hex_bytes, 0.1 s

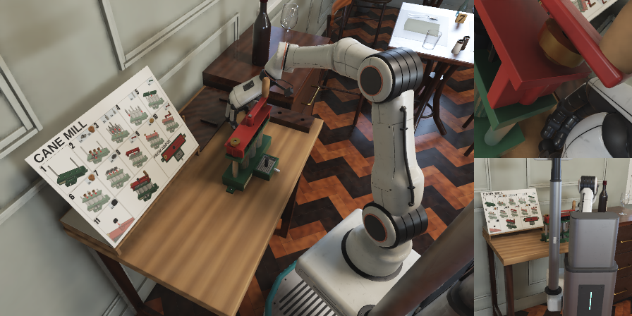R 29 771 887, -1 100 -1, -99 -1 -16, 13, tips 22 50 175, 33 86 178, 8 83 177, -14 58 81, -31 58 73. Camera 792, 0 73 69, 100 0 0

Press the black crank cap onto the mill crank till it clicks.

7FD7FE7DC800800800FFF8008008008008008008008008008028147F07F880C7FB
